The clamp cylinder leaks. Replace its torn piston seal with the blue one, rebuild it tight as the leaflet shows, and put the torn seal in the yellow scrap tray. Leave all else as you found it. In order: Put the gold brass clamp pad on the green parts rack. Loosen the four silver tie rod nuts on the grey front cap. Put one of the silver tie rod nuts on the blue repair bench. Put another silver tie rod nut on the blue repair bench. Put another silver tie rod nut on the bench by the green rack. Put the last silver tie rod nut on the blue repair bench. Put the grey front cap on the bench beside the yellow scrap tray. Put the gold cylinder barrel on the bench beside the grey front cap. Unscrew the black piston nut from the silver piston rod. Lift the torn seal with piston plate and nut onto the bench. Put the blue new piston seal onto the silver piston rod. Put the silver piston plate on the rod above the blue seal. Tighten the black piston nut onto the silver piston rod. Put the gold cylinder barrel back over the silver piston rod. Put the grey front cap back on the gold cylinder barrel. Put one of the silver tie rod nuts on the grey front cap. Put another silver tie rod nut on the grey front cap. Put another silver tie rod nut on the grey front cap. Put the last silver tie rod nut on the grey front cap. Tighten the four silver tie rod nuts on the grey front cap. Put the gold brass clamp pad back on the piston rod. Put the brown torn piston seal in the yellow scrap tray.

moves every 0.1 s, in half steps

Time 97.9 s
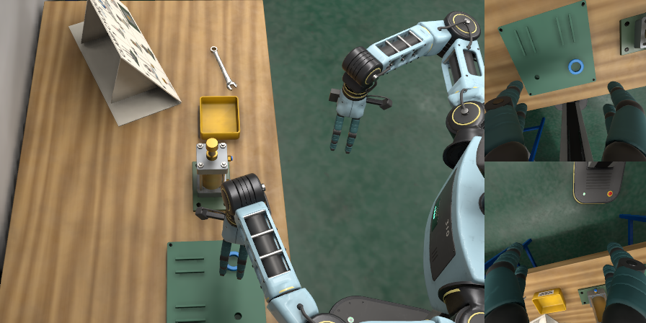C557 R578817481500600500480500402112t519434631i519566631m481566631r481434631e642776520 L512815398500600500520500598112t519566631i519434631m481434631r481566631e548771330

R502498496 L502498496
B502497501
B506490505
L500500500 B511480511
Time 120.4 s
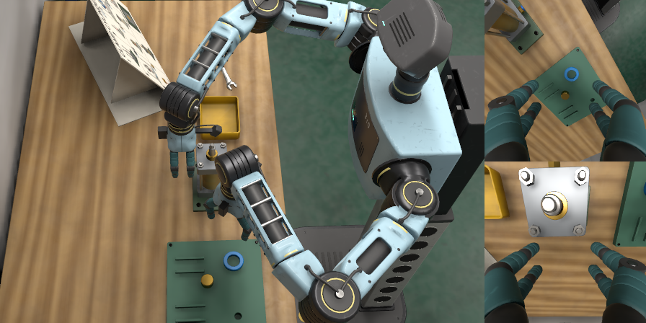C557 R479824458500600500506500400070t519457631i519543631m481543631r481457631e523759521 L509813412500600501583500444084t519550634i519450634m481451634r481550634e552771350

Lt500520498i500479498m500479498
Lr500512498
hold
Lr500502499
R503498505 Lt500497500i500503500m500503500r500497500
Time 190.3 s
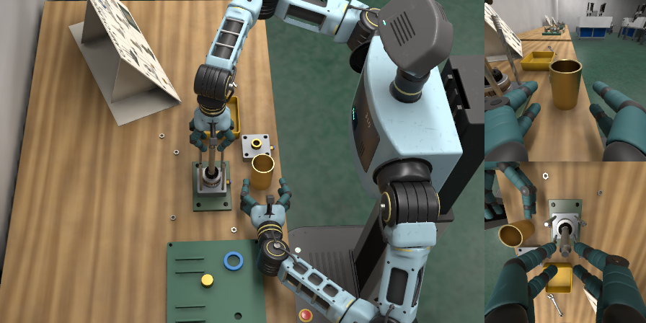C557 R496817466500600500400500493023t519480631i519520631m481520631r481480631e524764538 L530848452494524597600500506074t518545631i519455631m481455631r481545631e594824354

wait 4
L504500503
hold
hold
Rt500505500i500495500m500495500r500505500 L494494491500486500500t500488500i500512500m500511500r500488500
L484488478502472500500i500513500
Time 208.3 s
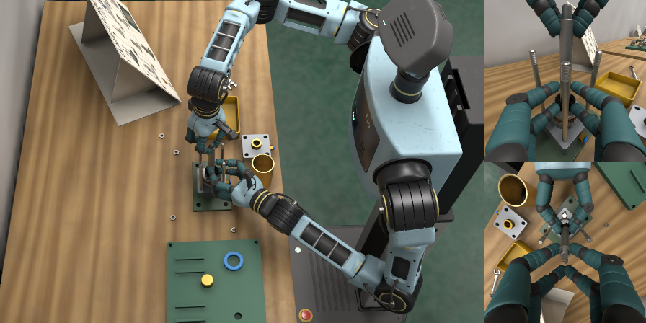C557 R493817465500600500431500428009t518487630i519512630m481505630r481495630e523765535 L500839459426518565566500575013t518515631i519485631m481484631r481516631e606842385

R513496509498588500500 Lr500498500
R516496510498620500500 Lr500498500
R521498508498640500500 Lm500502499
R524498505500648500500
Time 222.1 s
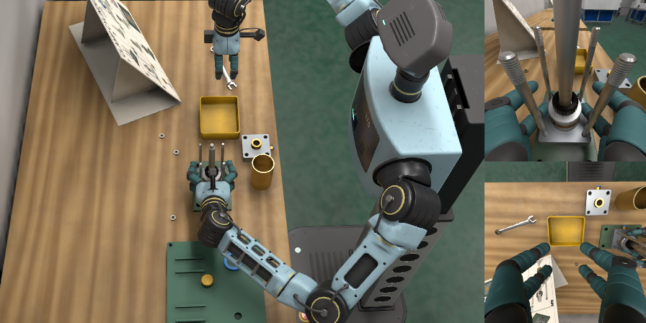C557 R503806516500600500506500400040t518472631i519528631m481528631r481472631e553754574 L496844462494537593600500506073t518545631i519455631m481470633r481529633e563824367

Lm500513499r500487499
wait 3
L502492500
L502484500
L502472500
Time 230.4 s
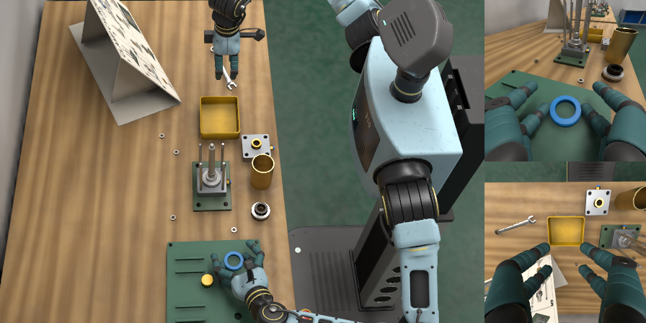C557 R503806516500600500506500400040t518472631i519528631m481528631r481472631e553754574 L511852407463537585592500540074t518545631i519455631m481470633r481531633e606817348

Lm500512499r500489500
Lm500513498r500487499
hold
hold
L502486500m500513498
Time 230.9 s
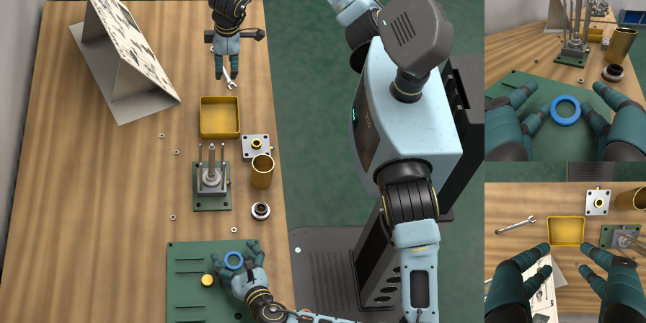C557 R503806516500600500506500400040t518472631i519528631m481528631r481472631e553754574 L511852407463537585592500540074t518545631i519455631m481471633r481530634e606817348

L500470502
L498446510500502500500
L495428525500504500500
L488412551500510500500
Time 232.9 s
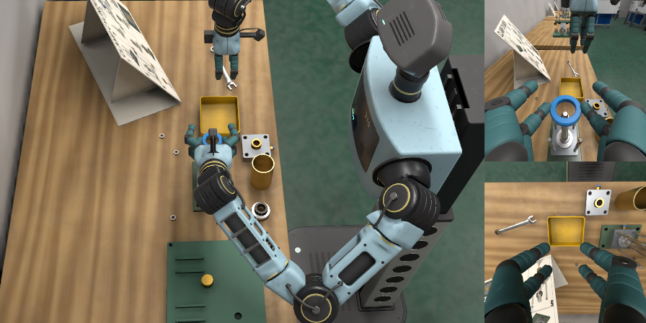C557 R503806516500600500506500400040t518472631i519528631m481528631r481472631e553754574 L496804462495538592600499506074t518545631i519455631m481471634r481531634e553815367

hold
L502508498
L502520498
L502540498
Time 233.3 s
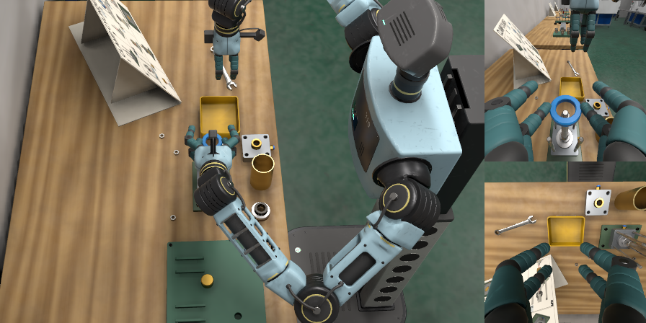C557 R503806516500600500506500400040t518472631i519528631m481528631r481472631e553754574 L496806462494537593600500506074t518545631i519455631m481471634r481531634e554816367

L502558498
L502582498
L502600498
L502608498
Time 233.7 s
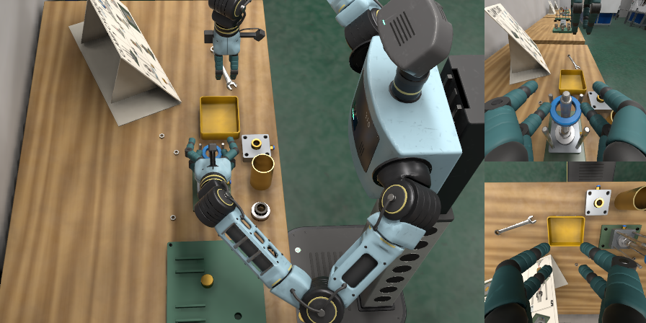C557 R503806516500600500506500400040t518472631i519528631m481528631r481472631e553754574 L496820462494537593600500506074t518545631i519455631m481471634r481531634e558820367

L502606498
L502594498
L502580498
L504562499
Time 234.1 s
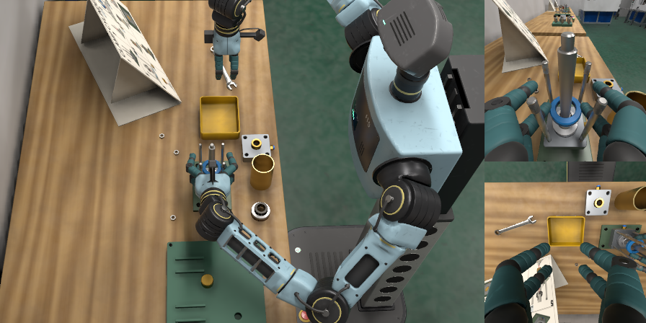C557 R503806516500600500506500400040t518472631i519528631m481528631r481472631e553754574 L496835462494537593600500506074t518545631i519455631m481471634r481531634e563825369

L502544498
L502532500
L502524500
L502518498
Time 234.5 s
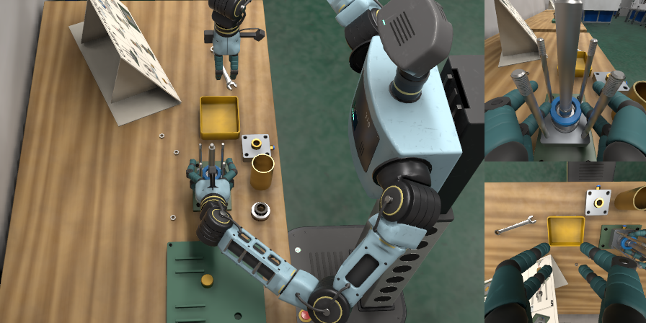C557 R503806516500600500506500400040t518472631i519528631m481528631r481472631e553754574 L496842462494537593600500506074t518545631i519455631m481471634r481531634e564826370

L502514498
L502512498
L502510498
hold
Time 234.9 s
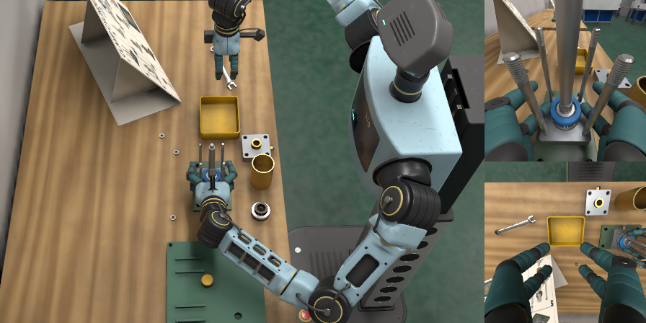C557 R503806516500600500506500400040t518472631i519528631m481528631r481472631e553754574 L496844462494537593600500506074t518545631i519455631m481471634r481531634e565827370

L502502500
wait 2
Lm500506499r500494499
Lm500499500r500499500
Lt500502500i500498500m500498500r500502500
Lt500505500i500495500m500496500r500504500
Lt500506500i500493500m500489498r500511498
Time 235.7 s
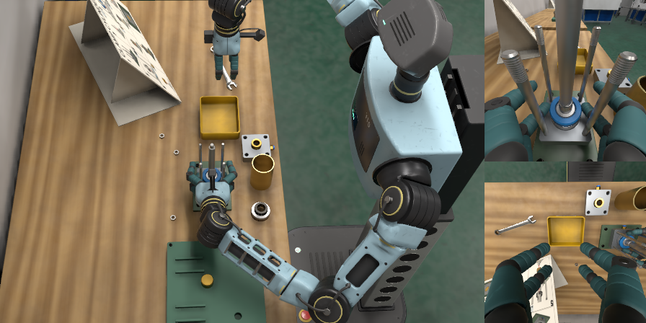C557 R503806516500600500506500400040t518472631i519528631m481528631r481472631e553754574 L496844462494537593600500506078t518547631i519453631m481469634r481533634e565827371

L503498496t500502500i500498500m500482497r500517497
L503498484t500497500i500503500m500487498r500512498
L504498468t500495500i500505500m500493499r500505499
L505500444m500499500
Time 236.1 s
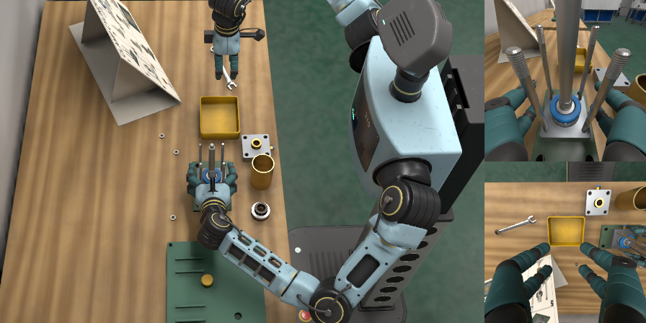C557 R503806516500600500506500400040t518472631i519528631m481528631r481472631e553754574 L496844460494537593600500506078t518547631i519452631m481454632r481546632e565827369

L511500427
L533498421500492500500m500501500
L560494429500484500500r500499500
L590494449500474500500
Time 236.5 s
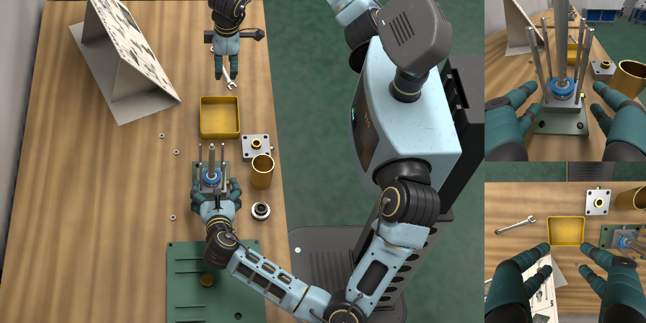C557 R503806516500600500506500400040t518472631i519528631m481528631r481472631e553754574 L500844448490538592599500511075t518545631i519454631m481455632r481546632e574825361

L610494470500468500500
L621496486502464500500
L618498494502466500500e613440437
L601506496502472500500e589442453
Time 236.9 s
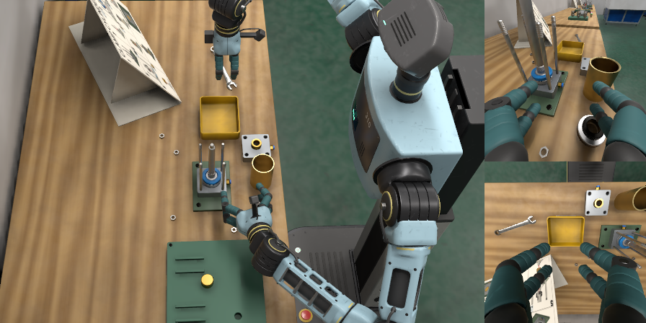C557 R503806516500600500506500400040t518472631i519528631m481528631r481472631e553754574 L518844443472538588595500531075t518545631i519454631m481455632r481545632e594817347

L578514498502478500500
L549522500
L526526501
L510520502
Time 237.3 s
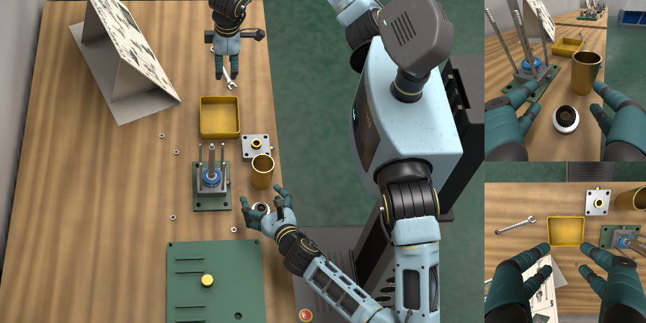C557 R503806516500600500506500400040t518472631i519528631m481528631r481472631e553754574 L528847443463537585592500540075t518545631i519454631m481455632r481545632e603811344

hold
hold
hold
hold
L500506500
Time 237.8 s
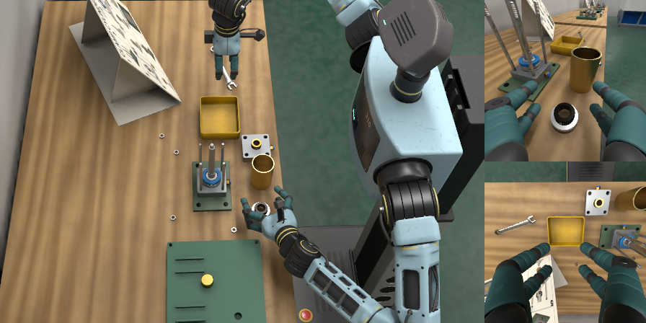C557 R503806516500600500506500400040t518472631i519528631m481528631r481472631e553754574 L529848443463537585592500540075t518545631i519454631m481455632r481545632e603812344

L500514500
L500524500
L502530500
L502528500
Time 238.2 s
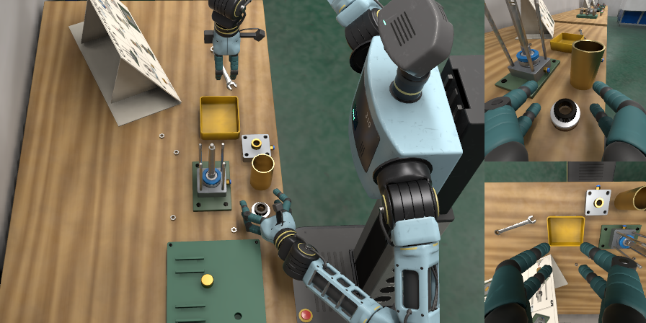C557 R503806516500600500506500400040t518472631i519528631m481528631r481472631e553754574 L528852443463537585592500539075t518545631i519454631m481455632r481545632e604814346

L502520500
hold
hold
hold
hold
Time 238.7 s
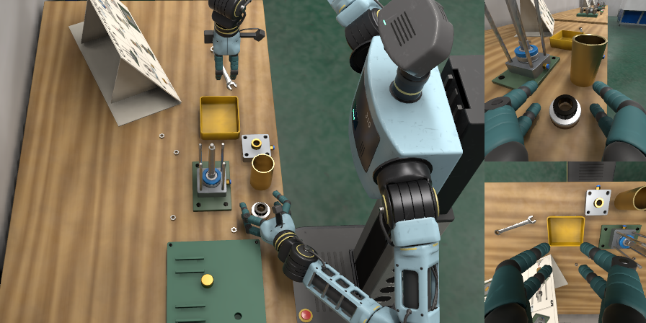C557 R503806516500600500506500400040t518472631i519528631m481528631r481472631e553754574 L528854443463537585592500539075t518545631i519454631m481455632r481545632e604815347

Lm500517500r500483500
Lm500514501r500486501
Lm500513501r500487501
Lm500511501r500488501
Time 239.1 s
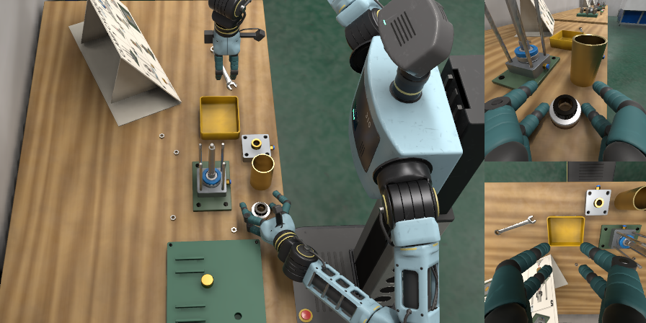C557 R503806516500600500506500400040t518472631i519528631m481528631r481472631e553754574 L528854443463537585592500539075t518545631i519454631m481469633r481531633e604815347

Lm500512500r500488500
Lm500512499r500487499
Lm500513499r500486498
hold
Lm500513498
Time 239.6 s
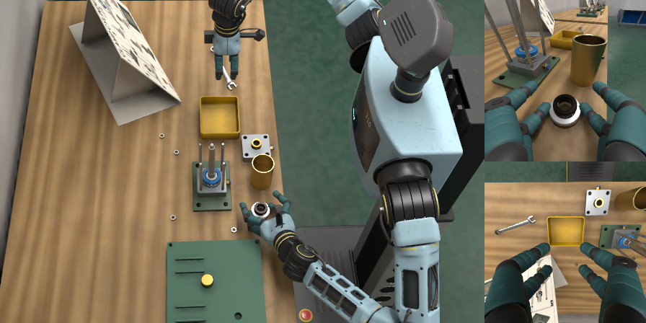C557 R503806516500600500506500400040t518472631i519528631m481528631r481472631e553754574 L528854443463537585592500539075t518545631i519454631m481470634r481529634e604815347

Lr500487498
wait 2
L502486500
L500470500
L495446503
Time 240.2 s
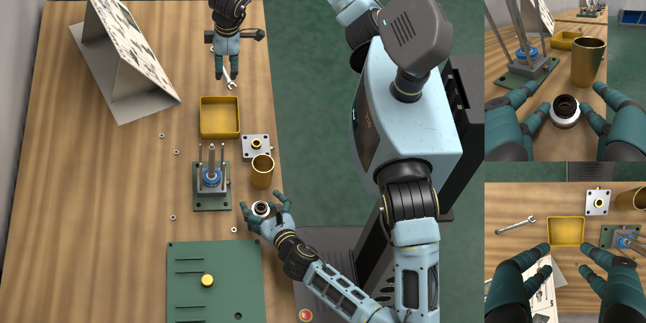C557 R503806516500600500506500400040t518472631i519528631m481528631r481472631e553754574 L528853443463537585592500540075t518545631i519454631m481470634r481529634e604814346

L486426509500504500500
L469404520500510500500
L451390529500516500500
L442382535500518500500
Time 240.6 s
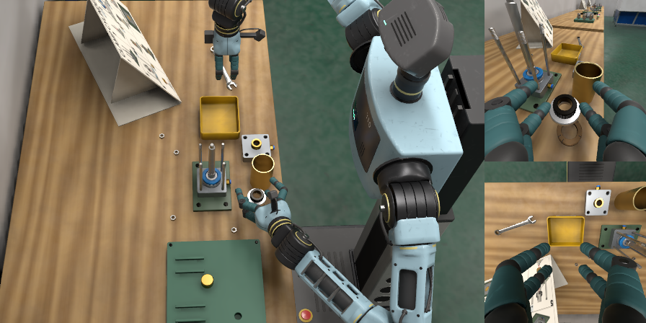C557 R503806516500600500506500400040t518472631i519528631m481528631r481472631e553754574 L524838446467538587594500535075t518545631i519454631m481470634r481529634e597813345

L437380536500520500500
L437380538502520500500
L437380538502520502500
L437388540502520502500
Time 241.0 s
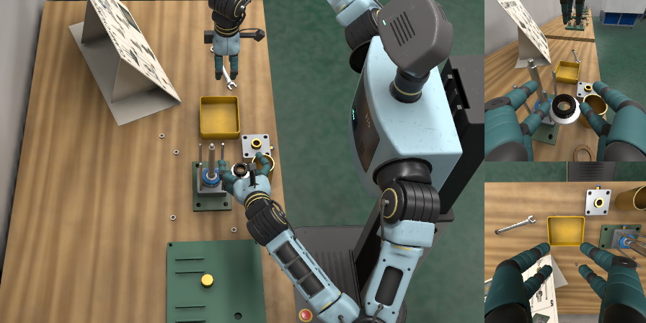C557 R503806516500600500506500400040t518472631i519528631m481528631r481472631e553754574 L513818452478538590597499524075t518545631i519454631m481470634r481529634e578818351

L435402540500522502500
L434434542500522500500
L435462540500520500500
L446484532502516500500
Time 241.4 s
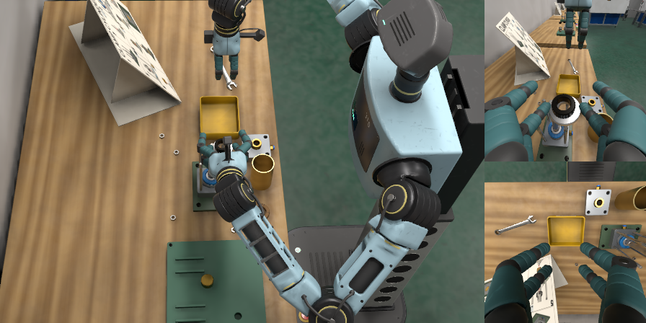C557 R503806516500600500506500400040t518472631i519528631m481528631r481472631e553754574 L501805459490538592599499511075t518545631i519454631m481470634r481529634e559817362

L463494523502510502500
L479498512
hold
L500500498500500500500
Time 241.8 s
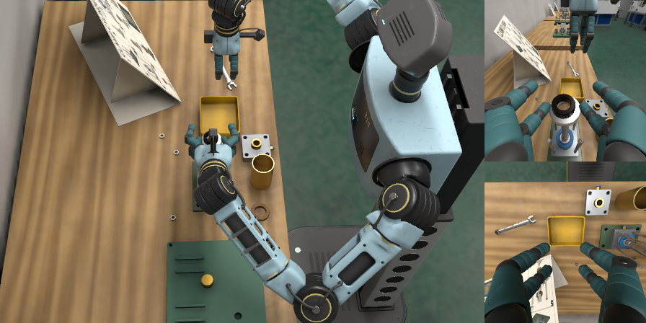C557 R503806516500600500506500400040t518472631i519528631m481528631r481472631e553754574 L496805462494537593600500506075t518545631i519454631m481470634r481529634e554816367

hold
hold
L504506499
L506516499
